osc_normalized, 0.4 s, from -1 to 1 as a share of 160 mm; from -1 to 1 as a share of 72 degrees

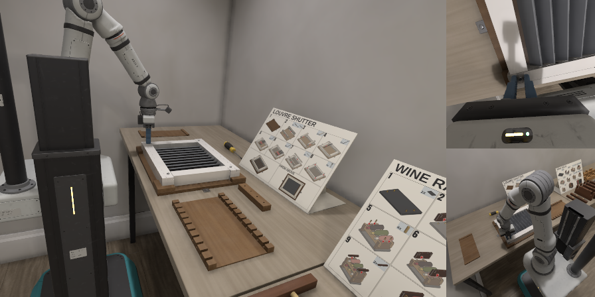R 167 -292 69, 0 0 -100, -99 16 0, 15. Base. Camera -984 -59 445, 83 -45 -32, -45 -89 9

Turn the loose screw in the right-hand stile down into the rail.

[0.001, 0.000, -0.002, -0.004, -0.004, 0.649, 0.73, 0.000, 0.000, 0.000]
